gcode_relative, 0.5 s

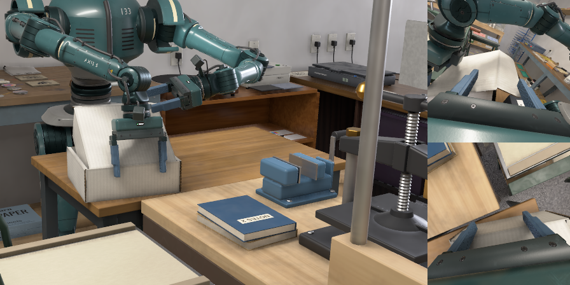R 651 -82 73, 22 -1 -98, -4 -100 0, 100. L 485 4 196, -9 -97 -22, -98 5 17, 86. Base. Camera 2058 -593 561, -86 43 -27, 44 90 4

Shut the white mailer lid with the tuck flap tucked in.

T2 G91 G1 X-1.6 Y-26.7 Z-4.0 A-0.4 B-0.5 C0.0 S85.7
